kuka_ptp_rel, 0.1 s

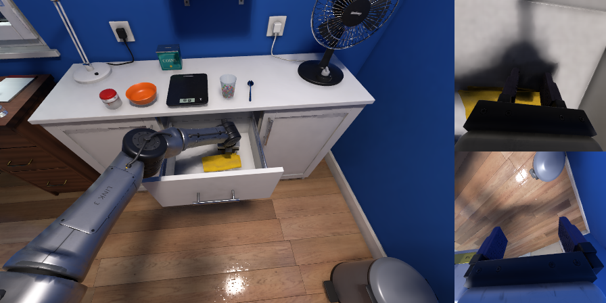R joints 7 116 10 103 120 -99 16, 365 -504 1060, 0 0 -100, 0 -100 0, 94. L joints 78 17 -111 51 79 -56 65, 698 196 597, 26 12 -96, 36 -93 -2, 39. Torso joints 297. Base. Head 20 54. Camera 228 25 1276, 54 20 -81, 35 -94 0

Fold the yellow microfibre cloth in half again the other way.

L: PTP_REL {A1 0.83, A2 0.04, A3 -1.05, A4 0.29, A5 1.08, A6 0.19, A7 -0.02}
